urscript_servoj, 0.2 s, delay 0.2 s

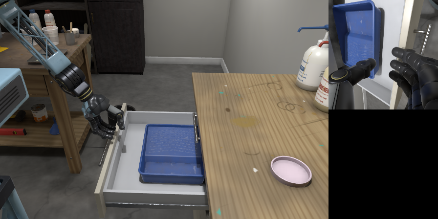R joints -27 78 -39 125 147 12 136, 489 -242 785, 0 -53 -85, 0 85 -53, 31, tips 0 -28 176, 30 26 178, 0 26 178, -30 26 178. Torso joints 662. Camera -374 -472 1443, 84 2 -54, 3 -100 1
servoj([-0.4684, 1.3549, -0.6745, 2.1797, 2.5624, 0.2106, 2.3778])
rq_move(204)
set_thumb([0.000, -0.028, 0.176])
set_index([0.030, 0.026, 0.178])
set_middle([0.000, 0.026, 0.178])
set_ring([-0.030, 0.026, 0.178])
set_torso([0.662])

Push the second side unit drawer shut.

servoj([-0.5622, 1.3457, -0.6238, 2.1735, 2.6150, 0.1310, 2.4237])
rq_move(228)
set_thumb([0.000, -0.020, 0.176])
set_index([0.030, 0.020, 0.178])
set_middle([0.000, 0.017, 0.178])
set_ring([-0.030, 0.018, 0.178])
